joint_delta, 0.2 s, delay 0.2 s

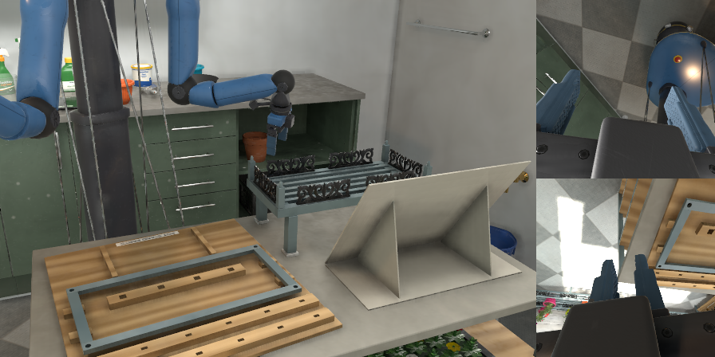R joints 53 16 105 11 -111 133, 395 -561 1089, 25 -2 -97, 1 100 -2, 22. L joints 35 -11 115 -14 -108 -17, 268 409 967, -21 15 -97, 34 -92 -21, 94. Torso joints 845. Base. Camera 1343 -829 1492, -62 69 -37, 74 67 2

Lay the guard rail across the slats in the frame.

R500499502500499500500 L502500500500501499500 B517489389
